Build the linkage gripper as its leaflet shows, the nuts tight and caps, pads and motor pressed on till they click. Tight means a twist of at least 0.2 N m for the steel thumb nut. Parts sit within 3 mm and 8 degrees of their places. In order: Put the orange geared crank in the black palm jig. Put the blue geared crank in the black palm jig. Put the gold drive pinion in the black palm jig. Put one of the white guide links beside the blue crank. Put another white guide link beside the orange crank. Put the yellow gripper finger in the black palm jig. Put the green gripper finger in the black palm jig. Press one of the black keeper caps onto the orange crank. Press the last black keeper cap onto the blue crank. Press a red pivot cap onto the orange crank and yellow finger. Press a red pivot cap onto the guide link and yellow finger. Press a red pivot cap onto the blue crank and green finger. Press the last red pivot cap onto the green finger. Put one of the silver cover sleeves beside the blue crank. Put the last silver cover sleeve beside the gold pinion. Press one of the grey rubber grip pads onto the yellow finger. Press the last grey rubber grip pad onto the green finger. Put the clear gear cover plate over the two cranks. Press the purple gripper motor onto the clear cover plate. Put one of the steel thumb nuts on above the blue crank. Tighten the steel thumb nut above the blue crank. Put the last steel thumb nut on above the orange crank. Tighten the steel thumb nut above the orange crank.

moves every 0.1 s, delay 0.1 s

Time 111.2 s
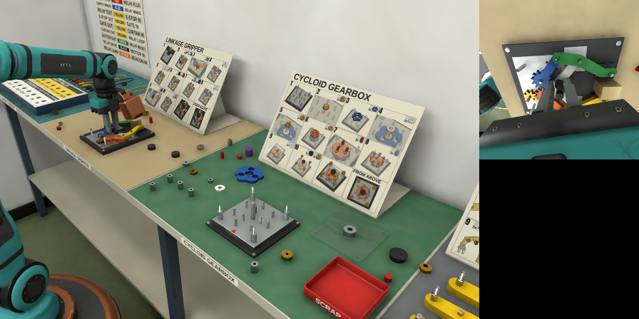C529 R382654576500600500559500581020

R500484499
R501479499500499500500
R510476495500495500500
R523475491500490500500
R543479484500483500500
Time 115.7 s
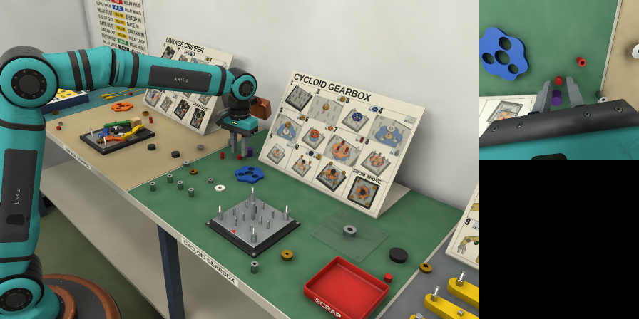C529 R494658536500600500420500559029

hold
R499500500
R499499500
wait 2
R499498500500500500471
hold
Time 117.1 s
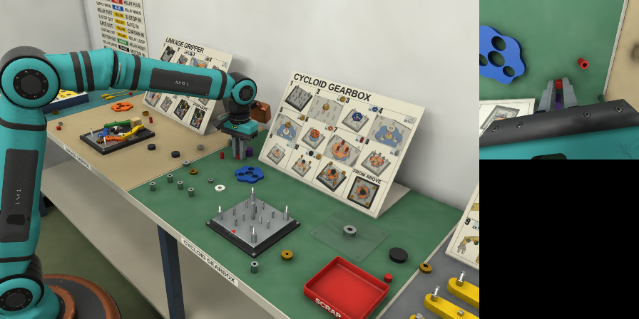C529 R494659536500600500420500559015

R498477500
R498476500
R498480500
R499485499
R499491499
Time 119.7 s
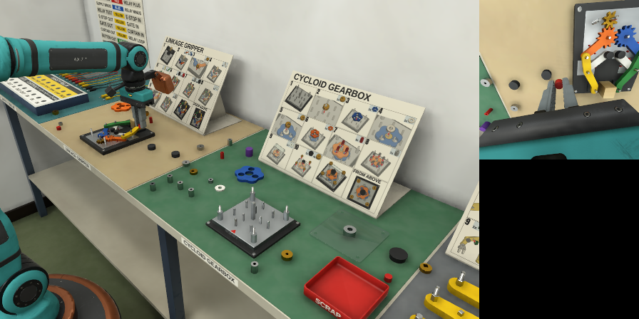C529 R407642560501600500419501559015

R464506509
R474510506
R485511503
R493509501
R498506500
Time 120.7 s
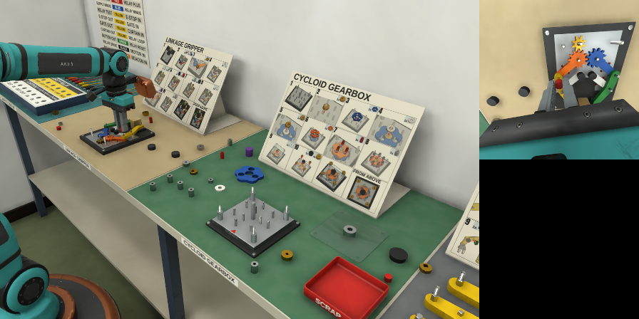C529 R394648564500600500420500559015

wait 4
R500499499
hold
hold
R500501499
R500503498
R500505498
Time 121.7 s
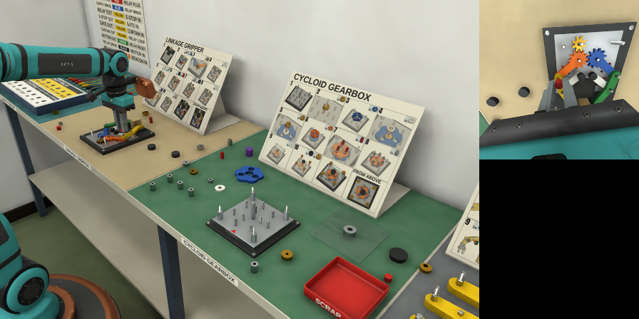C529 R394648563500600500420500559015

R500505498
R500506499
R500506500
R500506500
R499505499
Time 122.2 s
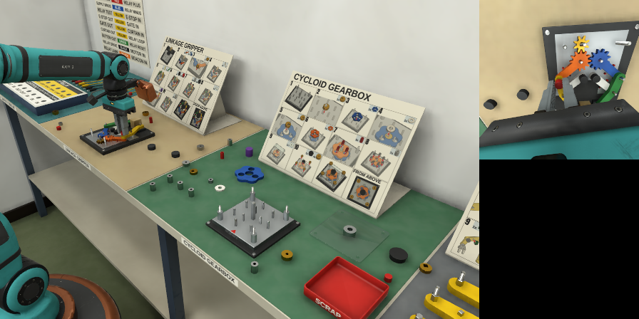C529 R395651563500600500420500559015

R499505499
R499504499
R499505499
hold
R499503499
R500500499
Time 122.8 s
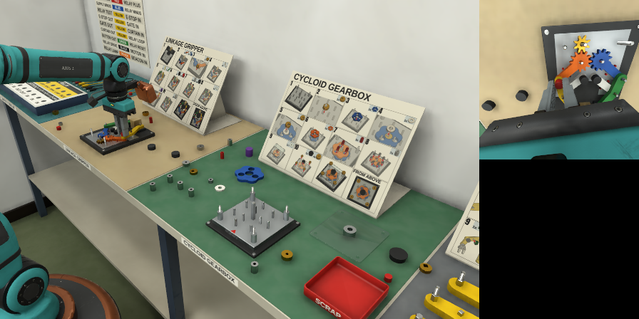C529 R395652563500600501420500559015

R500499499
hold
hold
R499499499500500500515
R499499499500500500505
R499498499
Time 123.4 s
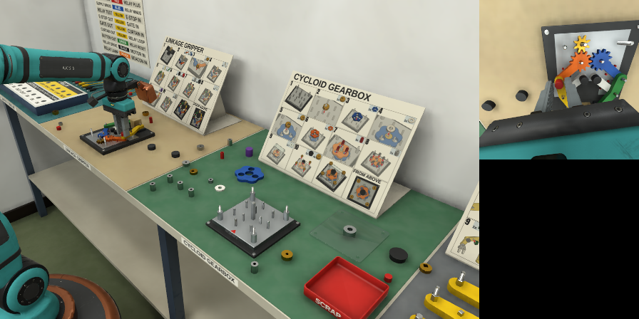C529 R394652563500600500420500559028

R500492499
R500484499
R503471496
R507461492
R521458480
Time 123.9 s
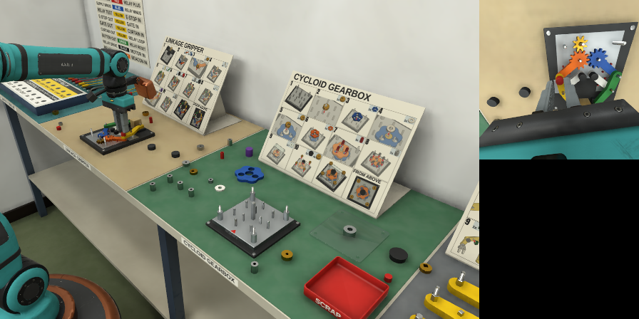C529 R395645562500600500419500559020

R536461467
R551473455
R559484447
R563494444
R564498442
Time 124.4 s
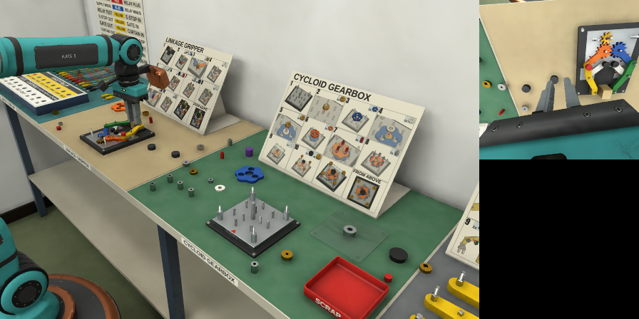C529 R414634545499600501420499559020

R565499442
R565499441
R565499441
R565500442
R565500442
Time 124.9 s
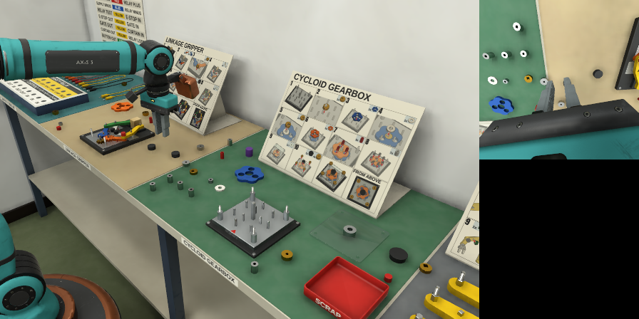C529 R441634522499600501420498559020

R565500442
R564499441
R564500442
R564500442
R565500442
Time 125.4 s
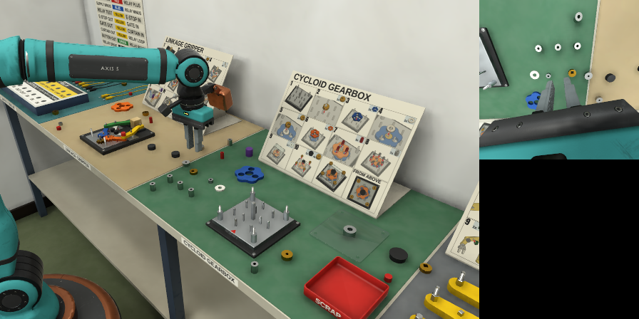C529 R467634498499600501420499559020

R564500442
R564500442
R564500442
R565499442
R565499442
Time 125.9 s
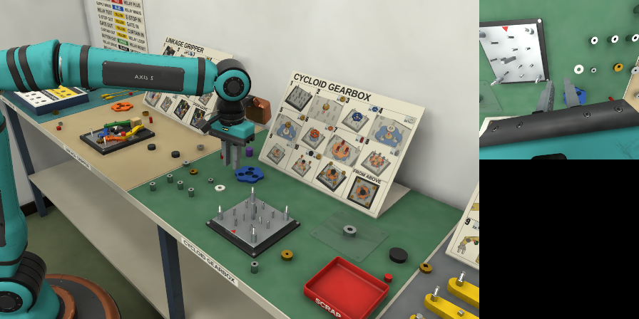C529 R493634474499600501420499559020

R564499442
R564500442
R564500442
R564500442
R564500442
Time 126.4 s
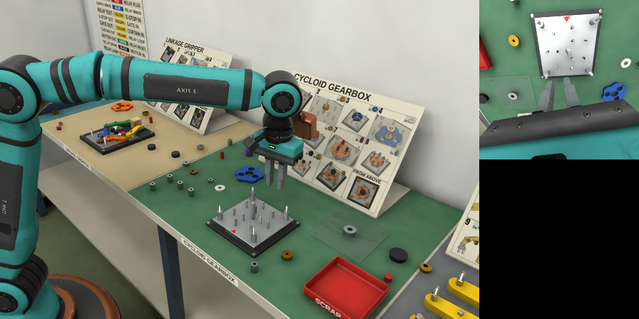C529 R520634450499600501420499559020

R564500442
R564500443499500499500
R564500443
R563500443
R560500445
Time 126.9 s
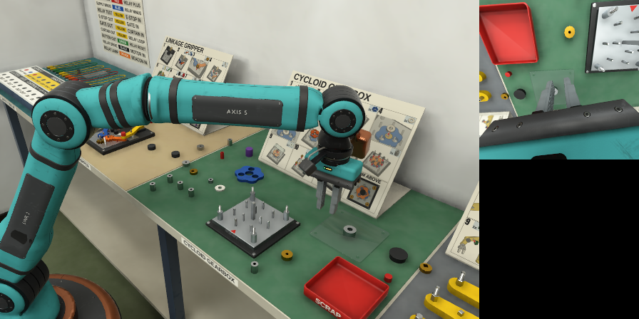C529 R546634427500600501420499559020

R557502448
R551507454
R545514460
R534522469
R524527478
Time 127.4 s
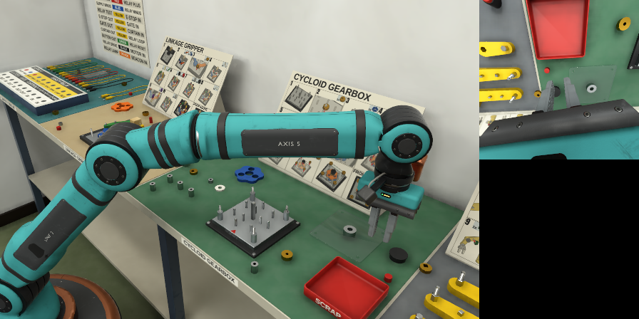C529 R567638408500600500420500559020

R514529487
R507526493
R502521497
R500514499
R499508499
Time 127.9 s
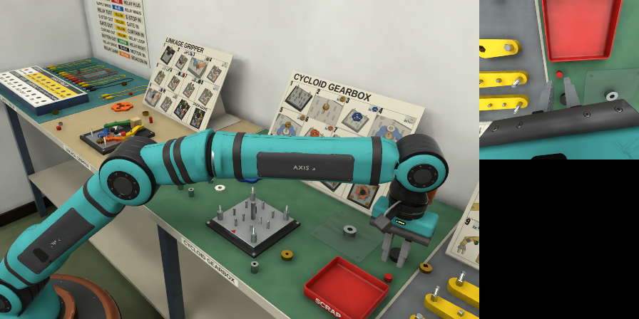C529 R571648404500600500420500559020

R499504499
hold
hold
R498499500
hold
hold
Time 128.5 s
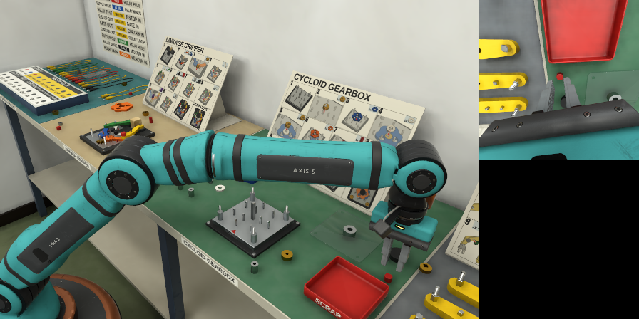C529 R571650404500600500420500559020

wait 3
R498498500
hold
hold
R499505500500500500509
R499512501
R499519501
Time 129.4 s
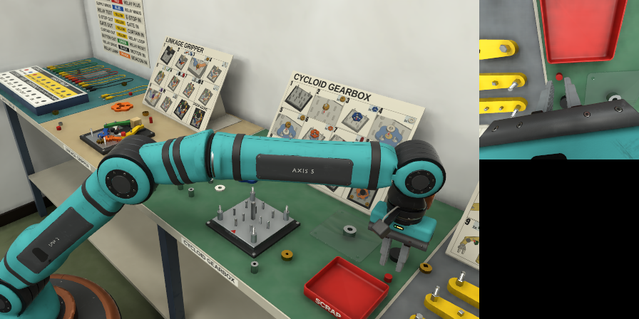C529 R571652405500600500420500559029

R499521501
R499519500
R499514500
R499509500
hold
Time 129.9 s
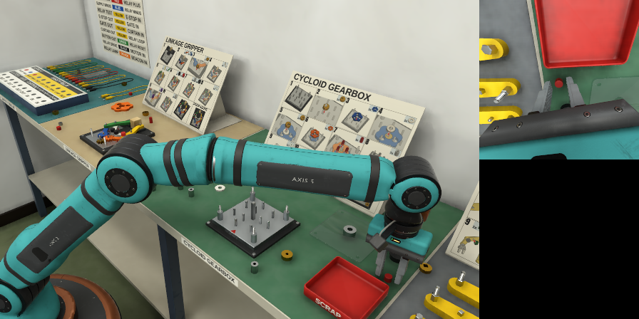C529 R571659405500600500420500559029

hold
hold
R498499499
hold
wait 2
R499498500500500500471
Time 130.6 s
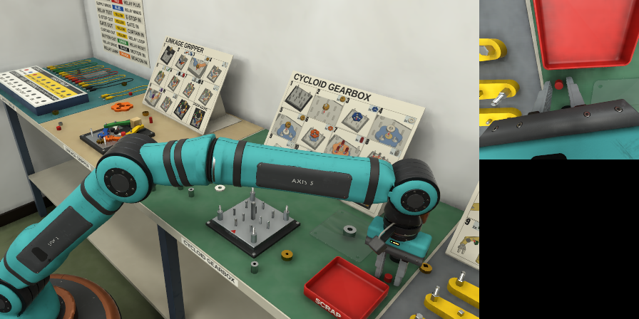C529 R571660405500600500420500559029

hold
hold
hold
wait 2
R499494499
R499487499
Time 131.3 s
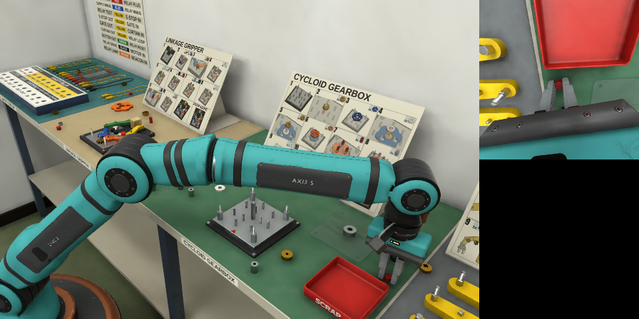C529 R571660405500600500420500559015

R499479499
R499475500
R498477500
R498482500
R499488500
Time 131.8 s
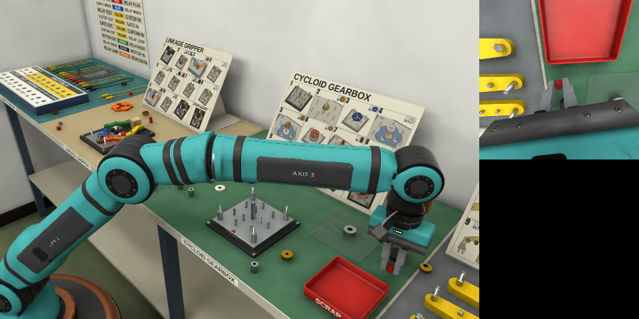C529 R571652405500600500420500559015

hold
hold
hold
R498498499
hold
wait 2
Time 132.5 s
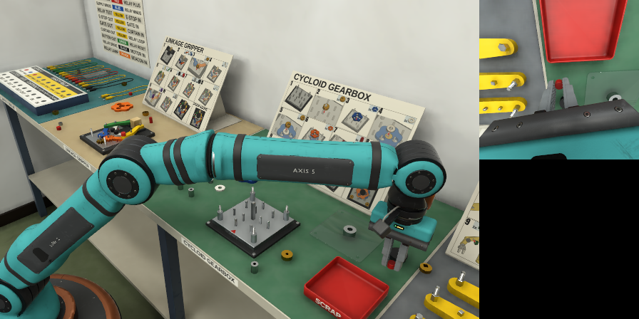C529 R571650405500600500420500559015

R498489500
R496478502
R490463508
R481455517
R466457530
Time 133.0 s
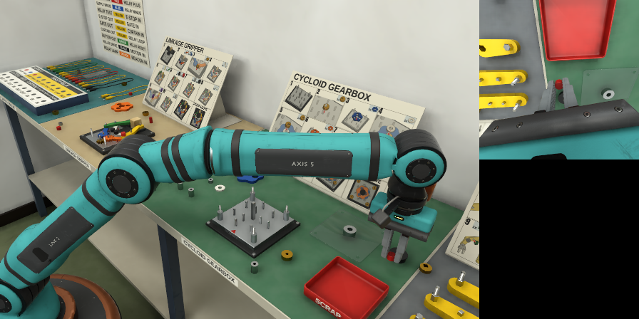C529 R569642407500600500420500559015

R453467543
R443480552
R439490556
R438496556
R438498557
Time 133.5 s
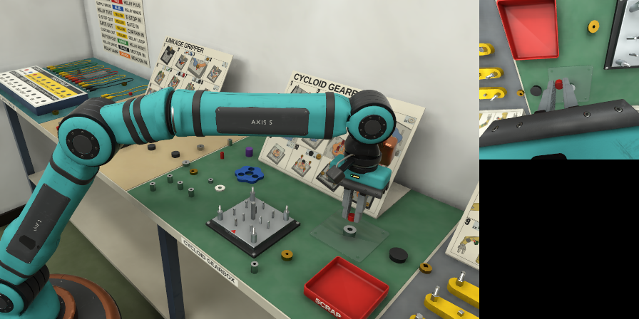C529 R548633427500600499420500559015

R437498557
R437498557
R437498557
R438498557
R438498557501500500500
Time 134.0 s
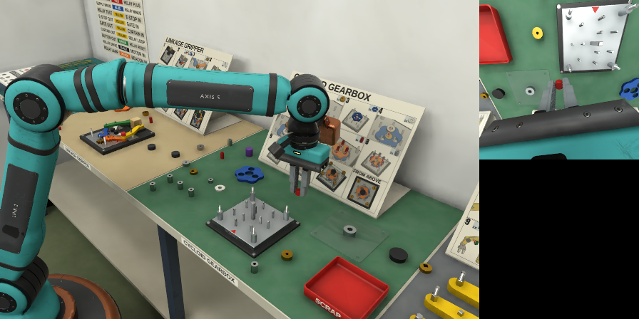C529 R523633451500600499420500559015

R438498557
R437498557
R437498557
R437498557
R438498557
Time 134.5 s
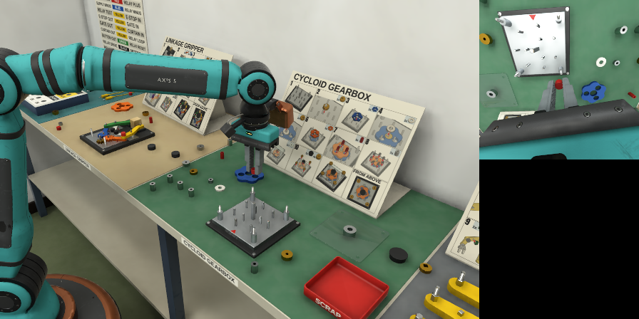C529 R498633476500600499419501559015

R438499557
R438499557
R438498557
R438498557
R438498557
